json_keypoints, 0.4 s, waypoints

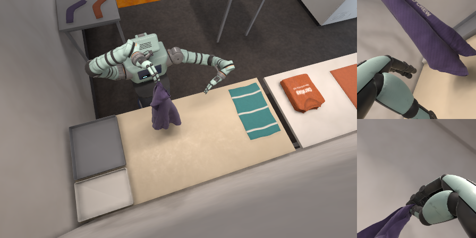R 499 -45 783, 84 17 -51, 50 9 86, 0, tips 11 43 101, 20 47 105, 5 45 104. L 426 346 335, 13 -37 -92, -41 83 -39, 81, tips 13 10 103, 18 -89 104, 3 -90 105. Base. Camera 911 -134 1430, -30 16 -94, 39 92 3
{"right": {"points": [397.6, -65.4, 844.7, 493.6, -45.9, 774.8, 503.7, -44.1, 792.0], "thumb": [11.3, 43.0, 100.7], "index": [19.8, 46.7, 105.1], "middle": [5.0, 44.6, 103.6]}, "left": {"points": [410.1, 389.8, 445.3, 405.7, 387.1, 315.3, 446.6, 304.0, 354.5], "thumb": [12.7, 10.3, 103.3], "index": [17.8, -89.0, 104.3], "middle": [3.4, -89.5, 105.3]}, "base": [0.0, 0.0, 0.000]}

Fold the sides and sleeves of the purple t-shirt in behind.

{"right": {"points": [386.4, -73.6, 890.5, 491.8, -49.2, 837.7, 498.9, -47.6, 856.3], "thumb": [16.5, 65.0, 87.0], "index": [15.6, 24.6, 93.1], "middle": [4.3, 36.9, 99.8]}, "left": {"points": [406.9, 393.1, 449.8, 405.4, 386.1, 319.9, 439.1, 301.7, 363.0]}}
